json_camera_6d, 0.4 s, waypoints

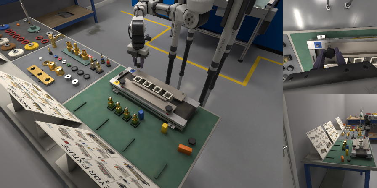R -16 -169 962, 0 69 73, 88 35 -33, 32. Base. Camera 715, 0 -69 -73
{"arm": {"position": [-0.016, -0.169, 0.962], "rotation": [0.478, -0.638, 0.603, 0.878, 0.346, -0.330], "gripper": 0.032}, "base": [0.000, 0.000, 0.000]}

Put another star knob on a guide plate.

{"arm": {"position": [-0.016, -0.164, 0.970], "rotation": [0.473, -0.641, 0.605, 0.881, 0.346, -0.323], "gripper": 0.000}, "base": [0.000, 0.000, 0.000]}
